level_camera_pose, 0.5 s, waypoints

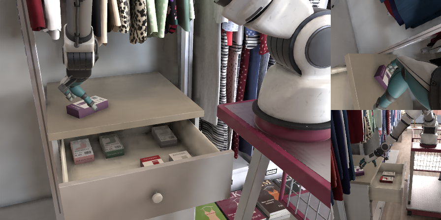R -269 372 927, 25 89 38, -78 -5 62, 96, tips 16 -12 123, 21 106 124, 4 106 125, -12 107 121. Camera 625, 0 40 92, 100 1 0
R433593482525589538422495562096t500500500i500500500m500500500r500500500

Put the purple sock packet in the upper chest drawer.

R428595491524589539421495561096i500499500
